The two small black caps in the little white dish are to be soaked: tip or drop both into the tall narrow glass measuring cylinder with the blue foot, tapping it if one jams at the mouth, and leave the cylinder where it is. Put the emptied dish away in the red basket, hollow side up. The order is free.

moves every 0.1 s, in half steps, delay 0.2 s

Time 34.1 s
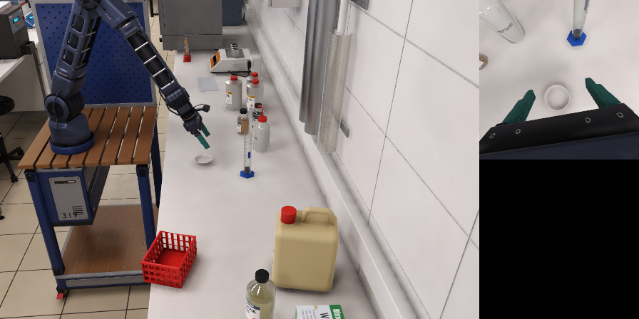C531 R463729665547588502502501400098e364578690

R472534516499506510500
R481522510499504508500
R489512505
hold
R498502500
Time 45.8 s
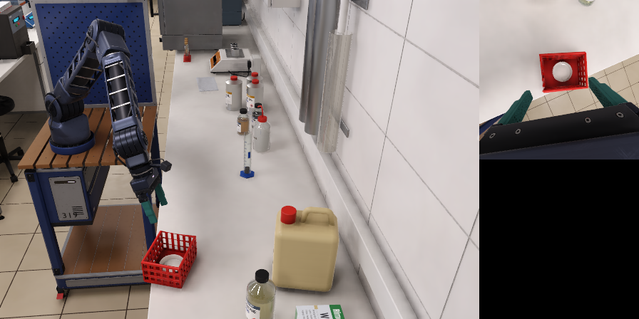C531 R440708516531593480491481402110e381608638

hold
hold
hold
hold
hold
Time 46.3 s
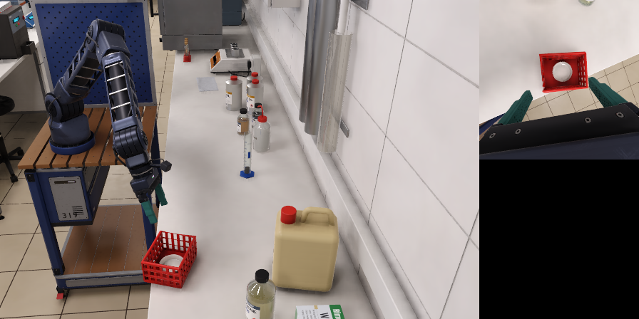C531 R440708516531593480491481402110e381608638

done
